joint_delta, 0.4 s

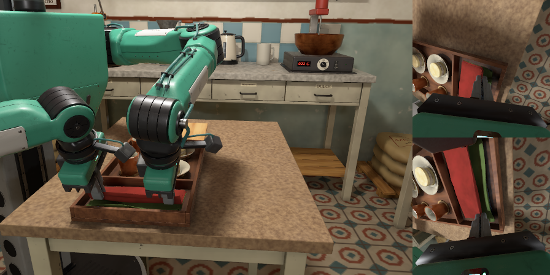R joints 68 58 -75 130 -84 76 -134, 396 -162 44, -17 38 -91, 34 -84 -42, 2. L joints 94 -10 -106 68 104 -101 -81, 531 -106 41, -17 39 -91, 34 -84 -42, 2. Torso joints 533. Base. Camera 855 -581 373, -43 84 -34, 89 46 1

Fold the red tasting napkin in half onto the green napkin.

R495502497496495496493503 L498495493493501507498501 T502 B500500500
